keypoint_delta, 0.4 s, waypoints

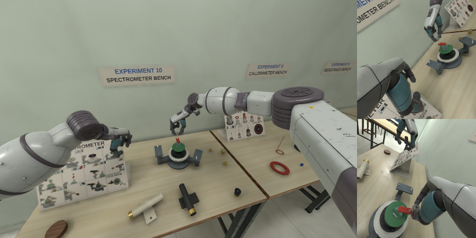R -6 478 674, 0 100 -1, -100 0 1, 6, tips 22 41 153, 23 78 154, 9 56 79. L -282 441 464, 0 100 1, -19 1 -98, 18, tips 24 -31 133, 25 -86 135, 9 -54 93. Base. Head -9 29. Camera 1558, 0 48 88, 100 0 0

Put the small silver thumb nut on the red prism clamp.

R500502498493500499505500499t501511497i502490497m500500500 L500500500499501496500501505t500500500i500500500m500500500 B500500500 E499500
